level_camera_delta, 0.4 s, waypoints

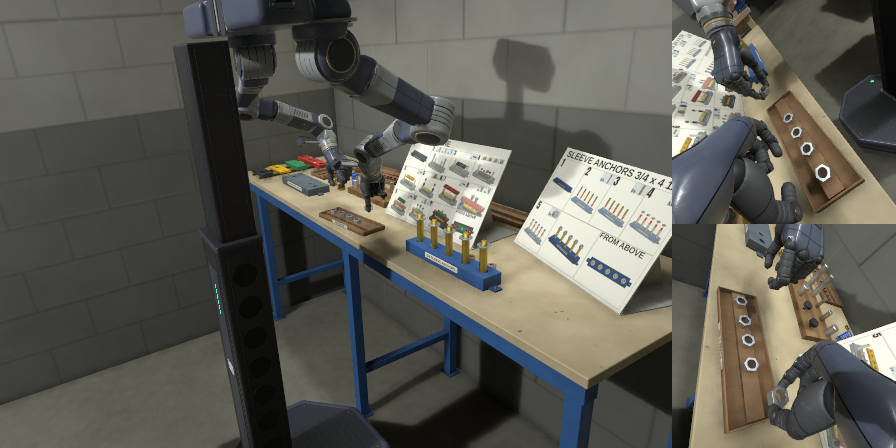R 64 508 1479, 1 100 0, 7 0 100, 11, tips 16 28 124, 16 63 125, 7 45 65, -10 41 58, -21 40 53. L -37 494 1660, 0 100 0, -49 0 87, 19, tips 17 -23 107, 17 -71 108, 6 -43 74, -10 -40 66, -21 -39 59. Base. Camera 595, -3 35 93, 100 8 0

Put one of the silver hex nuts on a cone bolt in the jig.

R510452485499449500489t500506499i501494498m500500500r500500500l501499500 L500500500500500500499t500499500i499500500m500500499r500500499l500500500 B500500500
